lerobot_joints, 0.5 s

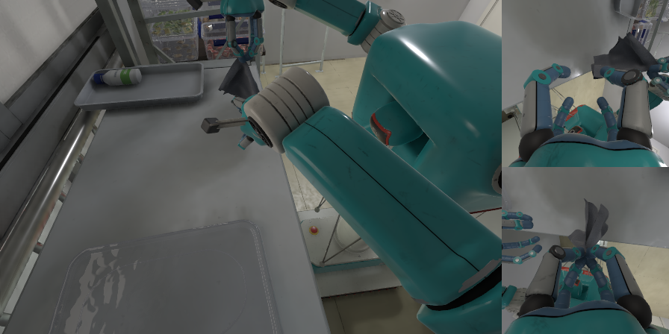R joints 109 42 -54 74 111 -108 -161, 478 -93 1097, -3 20 -98, -69 -71 -13, 3, tips 0 -9 121, 7 0 120, 0 7 120, -4 0 119. L joints 99 61 -70 101 -50 54 14, 471 50 1034, 3 -75 -66, 73 -43 52, 60, tips 0 37 124, 37 0 123, 0 -37 123, -37 0 123. Torso joints 311. Camera 523 410 1328, -6 -64 -77, -99 12 -2
{"right_j1.pos": 108.9, "right_j2.pos": 42.0, "right_j3.pos": -54.4, "right_j4.pos": 74.5, "right_j5.pos": 110.9, "right_j6.pos": -108.4, "right_j7.pos": -161.0, "right_grip.pos": 2, "right_thumb_x.pos": 0.0, "right_thumb_y.pos": -9.3, "right_thumb_z.pos": 120.9, "right_index_x.pos": 7.3, "right_index_y.pos": 0.0, "right_index_z.pos": 120.3, "right_middle_x.pos": 0.0, "right_middle_y.pos": 6.6, "right_middle_z.pos": 119.7, "right_ring_x.pos": -4.3, "right_ring_y.pos": 0.0, "right_ring_z.pos": 118.5, "left_j1.pos": 99.4, "left_j2.pos": 61.4, "left_j3.pos": -69.8, "left_j4.pos": 101.0, "left_j5.pos": -50.4, "left_j6.pos": 53.5, "left_j7.pos": 14.2, "left_grip.pos": 48, "left_thumb_x.pos": 0.0, "left_thumb_y.pos": 36.8, "left_thumb_z.pos": 123.6, "left_index_x.pos": 36.6, "left_index_y.pos": 0.0, "left_index_z.pos": 123.1, "left_middle_x.pos": 0.0, "left_middle_y.pos": -36.8, "left_middle_z.pos": 123.5, "left_ring_x.pos": -36.7, "left_ring_y.pos": 0.0, "left_ring_z.pos": 123.4, "t1.pos": 311.3}

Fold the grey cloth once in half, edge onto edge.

{"right_j1.pos": 108.9, "right_j2.pos": 42.0, "right_j3.pos": -54.4, "right_j4.pos": 74.5, "right_j5.pos": 110.9, "right_j6.pos": -108.4, "right_j7.pos": -161.0, "right_grip.pos": 0, "right_thumb_x.pos": 0.0, "right_thumb_y.pos": 1.0, "right_thumb_z.pos": 114.7, "right_index_x.pos": -8.4, "right_index_y.pos": 0.0, "right_index_z.pos": 110.0, "right_middle_x.pos": 0.0, "right_middle_y.pos": -8.3, "right_middle_z.pos": 110.4, "right_ring_x.pos": 7.6, "right_ring_y.pos": 0.0, "right_ring_z.pos": 111.1, "left_j1.pos": 99.4, "left_j2.pos": 61.4, "left_j3.pos": -69.8, "left_j4.pos": 101.0, "left_j5.pos": -50.4, "left_j6.pos": 53.5, "left_j7.pos": 14.2, "left_grip.pos": 47, "left_thumb_x.pos": 0.0, "left_thumb_y.pos": 36.9, "left_thumb_z.pos": 123.5, "left_index_x.pos": 36.7, "left_index_y.pos": 0.0, "left_index_z.pos": 123.1, "left_middle_x.pos": 0.0, "left_middle_y.pos": -36.9, "left_middle_z.pos": 123.4, "left_ring_x.pos": -36.7, "left_ring_y.pos": 0.0, "left_ring_z.pos": 123.4, "t1.pos": 311.3}
